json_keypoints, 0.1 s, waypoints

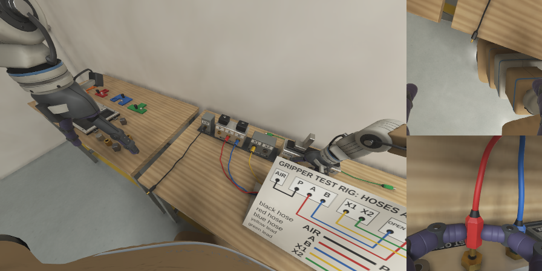R 458 -348 900, 10 29 -95, 35 89 31, 9, tips 0 -14 128, 0 12 129. L 258 273 1207, 0 0 -100, 0 -100 0, 126, tips 0 75 146, 0 -74 147. Base. Camera 96 12 1455, 67 11 -73, 15 -99 0
{"right": {"points": [445.6, -382.7, 1013.7, 452.6, -360.5, 895.0, 462.8, -334.5, 904.2], "thumb": [0.0, -13.9, 128.1], "index": [0.0, 12.1, 129.1]}, "left": {"points": [257.8, 273.3, 1327.1, 258.0, 200.4, 1207.0, 257.9, 346.5, 1207.2], "thumb": [0.0, 74.6, 146.0], "index": [0.0, -74.0, 146.6]}, "base": [0.0, 0.0, 0.000]}

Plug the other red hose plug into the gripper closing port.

{"right": {"points": [452.5, -384.6, 1013.8, 461.2, -358.9, 896.5, 468.3, -341.2, 902.6], "thumb": [0.0, 4.6, 111.7], "index": [0.0, -12.7, 115.0]}, "left": {"points": [257.7, 273.5, 1327.2, 257.5, 200.5, 1207.2, 257.4, 346.6, 1207.2]}}
